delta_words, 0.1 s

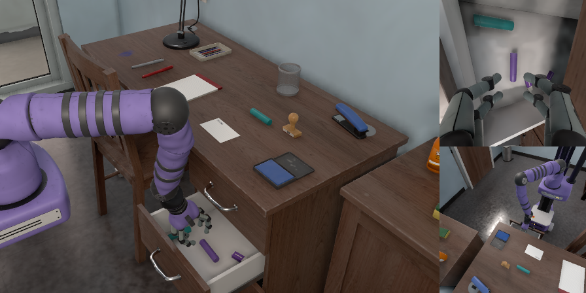R -68 1033 975, 31 93 21, 76 -37 54, 37, tips 18 -27 147, 18 26 146, -18 27 146, -18 -26 147. Camera 1159, 0 58 81, 100 -1 0

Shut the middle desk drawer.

R left 28 up 38 near 19 tipaway 0 open 1t500500500i500500500m500501500r500500500
